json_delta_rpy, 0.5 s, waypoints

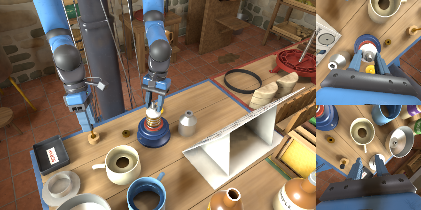R 455 -253 222, 34 -3 -94, 82 -48 31, 39. L 448 1 170, 14 -21 -97, -82 -57 0, 39. Base. Camera 987 -316 776, -61 38 -69, 52 85 1

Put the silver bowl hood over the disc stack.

{"right": {"position": {"x": 28.1, "y": 64.9, "z": 0.0}, "grip": 0.56}, "left": {"position": {"x": -26.9, "y": 51.7, "z": 40.0}, "rotation": {"roll": 0.0, "pitch": -0.1, "yaw": 0.0}}, "base": {"forward": 0.6, "left": -0.7, "turn_left": 0.0}}
